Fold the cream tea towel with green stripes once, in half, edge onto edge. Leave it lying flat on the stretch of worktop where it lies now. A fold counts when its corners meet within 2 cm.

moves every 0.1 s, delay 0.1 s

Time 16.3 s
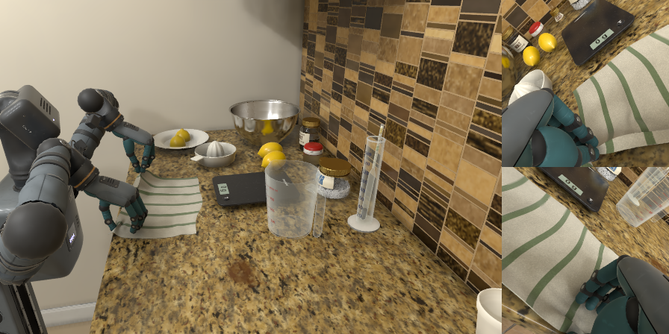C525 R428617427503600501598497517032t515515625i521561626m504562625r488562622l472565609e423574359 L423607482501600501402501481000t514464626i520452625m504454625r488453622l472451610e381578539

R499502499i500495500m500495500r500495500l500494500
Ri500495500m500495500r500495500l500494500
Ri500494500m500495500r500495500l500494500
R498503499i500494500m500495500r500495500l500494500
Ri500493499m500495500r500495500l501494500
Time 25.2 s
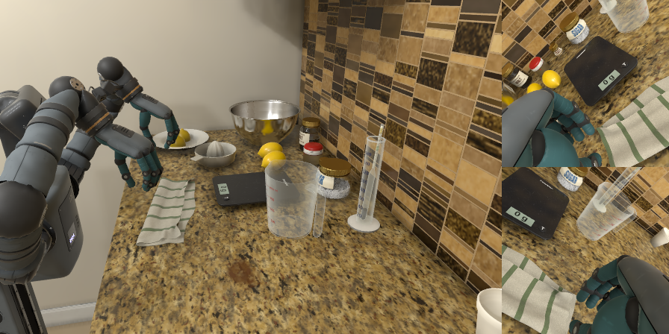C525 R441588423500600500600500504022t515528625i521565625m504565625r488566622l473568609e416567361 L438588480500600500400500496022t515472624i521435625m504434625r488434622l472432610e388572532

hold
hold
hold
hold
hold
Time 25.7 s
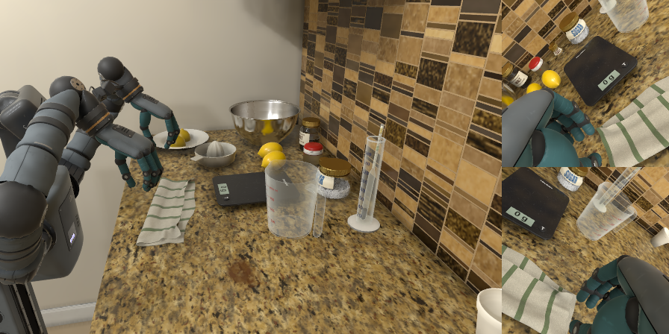C525 R441588423500600500600500504022t515528625i521565625m504565625r488566622l473568609e416567361 L438588480500600500400500496022t515472624i521435625m504434625r488434622l472432610e388572532

hold
hold
hold
hold
hold
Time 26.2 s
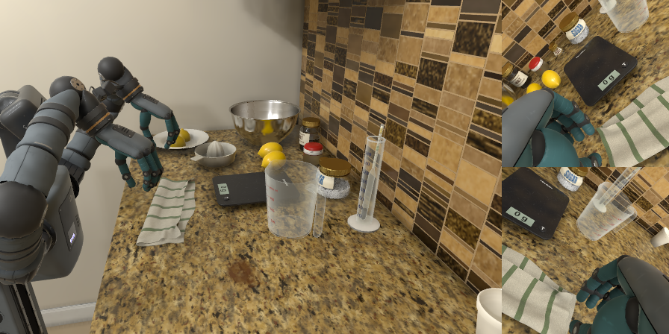C525 R441588423500600500600500504022t515528625i521565625m504565625r488566622l473568609e416567361 L438588480500600500400500496022t515472624i521435625m504434625r488434622l472432610e388572532

done
